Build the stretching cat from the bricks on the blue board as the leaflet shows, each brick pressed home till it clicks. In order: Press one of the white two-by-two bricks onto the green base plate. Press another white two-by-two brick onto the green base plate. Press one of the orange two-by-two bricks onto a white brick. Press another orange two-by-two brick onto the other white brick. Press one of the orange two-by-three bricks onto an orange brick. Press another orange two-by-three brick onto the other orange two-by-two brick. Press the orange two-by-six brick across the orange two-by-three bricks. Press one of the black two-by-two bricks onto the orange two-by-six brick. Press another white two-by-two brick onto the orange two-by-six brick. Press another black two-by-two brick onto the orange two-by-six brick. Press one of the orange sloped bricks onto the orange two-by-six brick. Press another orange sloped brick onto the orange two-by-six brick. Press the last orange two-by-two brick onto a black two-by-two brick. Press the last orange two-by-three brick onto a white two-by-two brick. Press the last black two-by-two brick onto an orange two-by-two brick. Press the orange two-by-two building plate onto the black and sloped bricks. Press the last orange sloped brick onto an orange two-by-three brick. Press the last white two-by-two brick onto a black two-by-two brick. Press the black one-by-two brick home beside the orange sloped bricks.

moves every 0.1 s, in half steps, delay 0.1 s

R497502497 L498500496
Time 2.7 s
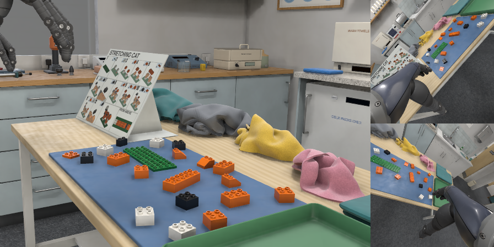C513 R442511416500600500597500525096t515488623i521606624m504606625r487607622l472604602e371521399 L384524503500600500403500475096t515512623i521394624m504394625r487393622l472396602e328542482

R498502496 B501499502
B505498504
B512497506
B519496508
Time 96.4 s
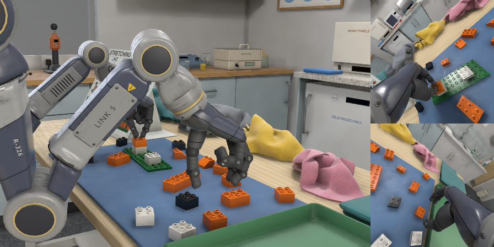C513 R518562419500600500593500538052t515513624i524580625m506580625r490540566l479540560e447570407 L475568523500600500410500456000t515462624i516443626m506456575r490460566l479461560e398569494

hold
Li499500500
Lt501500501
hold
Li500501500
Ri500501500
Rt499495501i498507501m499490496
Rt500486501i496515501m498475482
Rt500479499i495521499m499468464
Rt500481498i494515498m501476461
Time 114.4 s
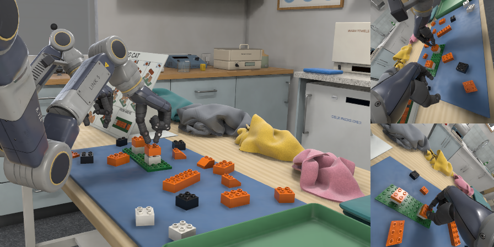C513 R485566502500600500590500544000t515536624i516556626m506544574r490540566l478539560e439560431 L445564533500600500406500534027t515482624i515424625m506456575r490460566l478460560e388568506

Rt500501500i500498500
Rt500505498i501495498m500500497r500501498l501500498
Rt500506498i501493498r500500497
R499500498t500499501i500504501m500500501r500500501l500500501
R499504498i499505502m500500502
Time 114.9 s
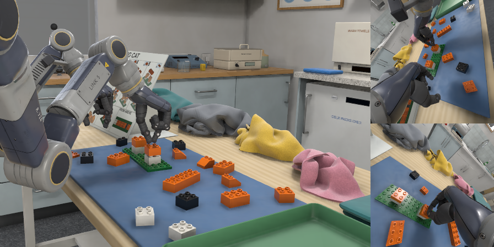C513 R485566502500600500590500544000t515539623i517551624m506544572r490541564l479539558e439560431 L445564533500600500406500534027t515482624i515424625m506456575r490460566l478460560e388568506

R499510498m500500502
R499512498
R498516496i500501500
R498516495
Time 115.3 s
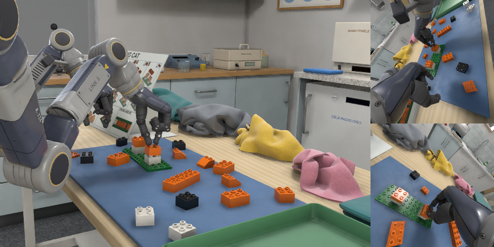C513 R485567503500600501590500544000t515537624i516556626m506544574r490540566l479539560e439561430 L445564533500600500406500534027t515482624i515424625m506456575r490460566l478460560e388568506

R498518495
hold
R496520495
hold
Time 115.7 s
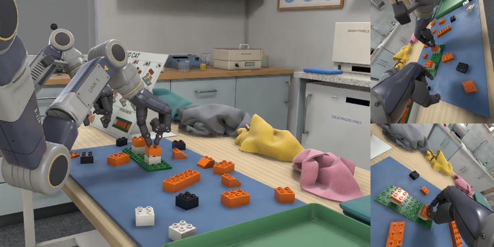C513 R486568502501600502590499544000t515537624i516556625m506544574r490540566l479539560e439561429 L445564533500600500406500534027t515482624i515424625m506456575r490460566l478460560e388568506

R496522495t500501500
hold
hold
hold
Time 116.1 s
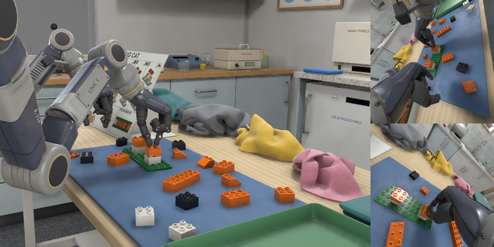C513 R486568502501600502590498544000t515537625i516556625m506544574r490540566l479539560e439561429 L445564533500600500406500534027t515482624i515424625m506456575r490460566l478460560e388568506

Ri500501500
R493524494
R493526494i500502501
R491528495
hold
R491530495
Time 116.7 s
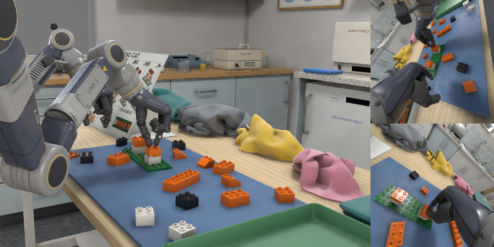C513 R486568502501600503590498544000t515538624i516556626m506544574r490540566l479539560e439562429 L444564533500600500406500534027t515482624i515424625m506456575r490460566l478460560e388568506

R493530494
Ri500501500
hold
hold
Ri500500501
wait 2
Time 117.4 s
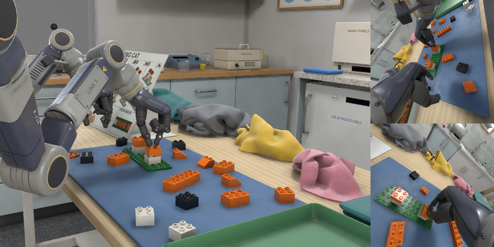C513 R486568502502600503590497544000t515538624i516557625m506544574r490540566l479539560e439562429 L445564533500600500406500534027t515482624i515424625m506456575r490460566l478460560e388568506

hold
Rt500500499
R493524494
R493514494i500501500
R495506494t500499501
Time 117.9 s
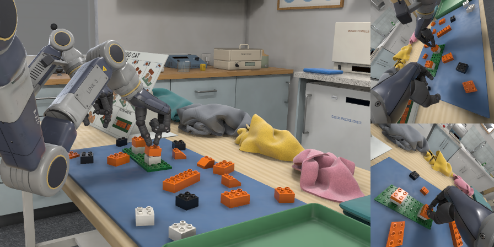C513 R485568502501600503590498544000t515538624i516557626m506544574r490540566l479539560e439562429 L445564533500600500406500534027t515482624i515424625m506456575r490460566l478460560e388568506

R495502494i500499499
R491500491497500503500t500491501i499508499
R484500488497500503500t500483500i499518498
R478500486496500502500i499520498
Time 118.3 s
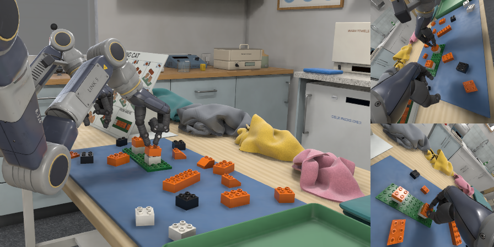C513 R484567502500600500590500544001t515535625i516559626m506544574r490540566l479539560e439561429 L445564533500600500406500534027t515482624i515424625m506456575r490460566l478460560e388568506

R473498484496500502500i500510500
R474498485497500503500i500501501
R478498490i500497501
R486500493498500501500
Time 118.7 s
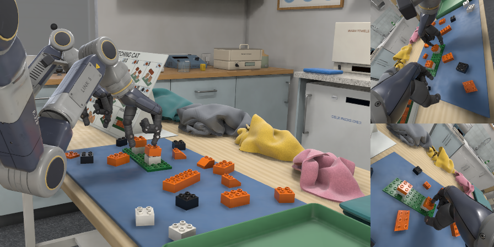C513 R479567499498600498590503544024t515521624i515576625m506544574r490540566l479539560e437562428 L445564533500600500406500534027t515482624i515424625m506456575r490460566l478460560e388568506

hold
Ri500496500
hold
Ri500495500
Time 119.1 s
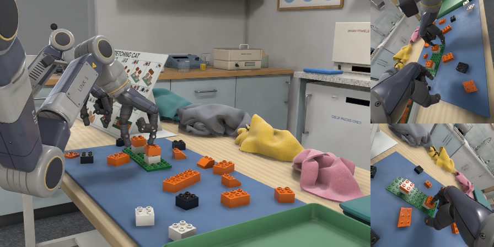C513 R477567498498600497590503544025t515520624i515577626m506544574r490540566l479539560e437562428 L445564533500600500406500534027t515482624i515424625m506456575r490460566l478460560e388568506

hold
Ri500494499
hold
hold
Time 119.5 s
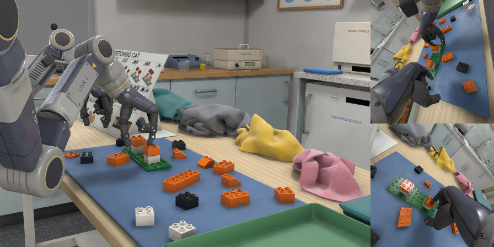C513 R477567498498600497590503544023t515520624i515573625m506544574r490540566l479539560e437562428 L445564533500600500406500534027t515482624i515424625m506456575r490460566l478460560e388568506

hold
R498494496i500499500
R501490497
R502492499502500499500i500501500
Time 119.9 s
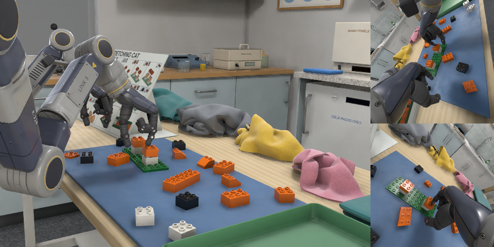C513 R477567498497600497590504544022t515520624i515572625m506543574r490540566l479539560e437562428 L445564533500600500406500534027t515482624i515424625m506456575r490460566l478460560e388568506

R504496498504500498500i500502500
R506498499505500496500
R506500499
R504500498502500499500
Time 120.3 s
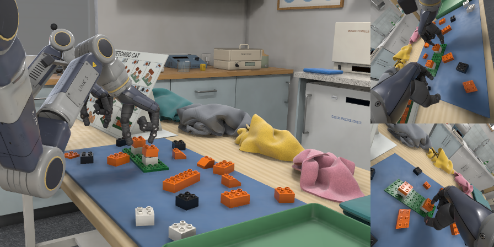C513 R478566498499600499590501544023t515520624i515573625m506544574r490540566l479539560e437562428 L445564533500600500406500534027t515482624i515424625m506456575r490460566l478460560e388568506

hold
hold
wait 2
R490500493
R484500489
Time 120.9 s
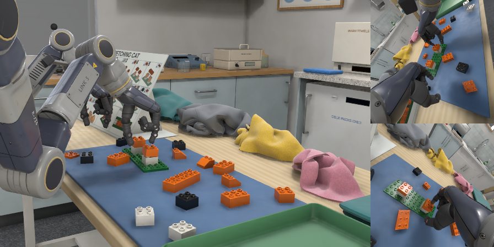C513 R479566499499600500590501544023t515520624i515574625m506544574r490540566l479539560e437563428 L445564533500600500406500534027t515482624i515424625m506456575r490460566l478460560e388568506

R490500492
hold
hold
hold
R499504498
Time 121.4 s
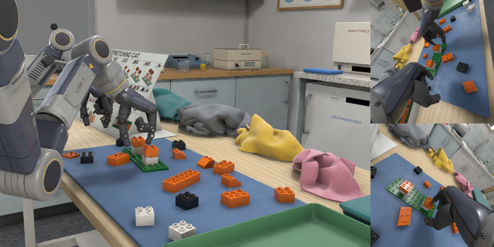C513 R477567497499600500590501544023t515520624i515574625m506544574r490540566l479539560e437563426 L445564533500600500406500534027t515482624i515424625m506456575r490460566l478460560e388568506

R498510496
R498512496
R498514496
R498516496i500500501
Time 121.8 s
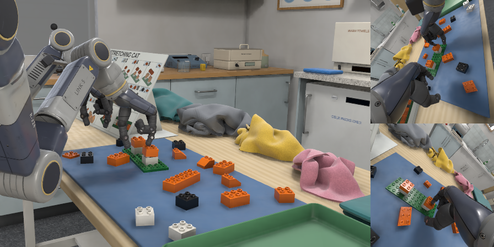C513 R477568497500600500590500544023t515520624i515573625m506544574r490540566l479539560e436564425 L445564533500600500406500534027t515482624i515424625m506456575r490460566l478460560e388568506

R499514498
R501510497i500501501
R498514496
R498516496i500503501
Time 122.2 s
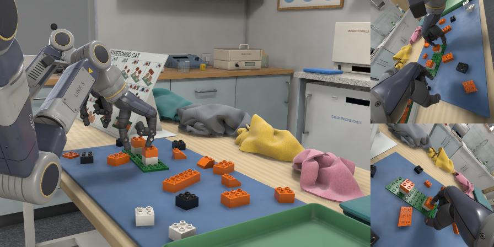C513 R477569498500600501590499544022t515520624i515572625m506543574r490540566l479539560e436564425 L445564533500600500406500534027t515482624i515424625m506456575r490460566l478460560e388568506

hold
R498518496i500504501
hold
Ri500505501
hold
Ri500505501
Ri500506501
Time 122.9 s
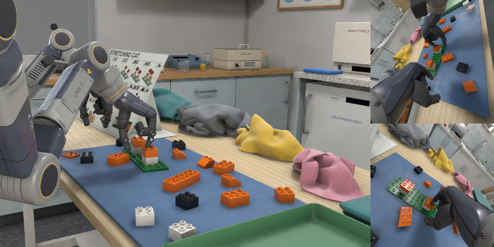C513 R477569498501600502590498544022t515520624i515572625m506543574r490540566l479539560e436564424 L445564533500600500406500534027t515482624i515424625m506456575r490460566l478460560e388568506

R498516496
R498504496
R498490496i500506501
R499476494498500501500i500505500
R500466485502500499500i500500499
